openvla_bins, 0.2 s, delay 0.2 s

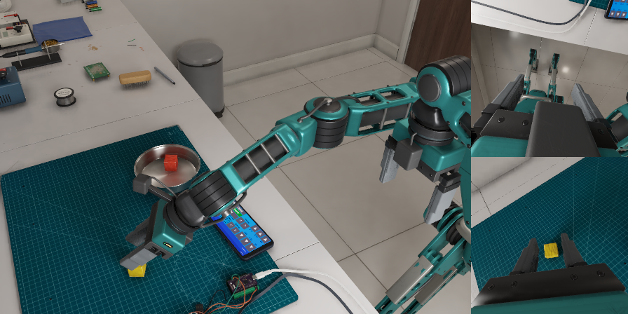R -187 170 839, -72 53 45, 1 -64 77, 44. L 284 60 749, 1 77 64, -45 -57 69, 94. Camera 726, -1 -77 -64

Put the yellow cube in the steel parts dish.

128 129 128 128 128 128 120 128 128 128 128 128 128 255
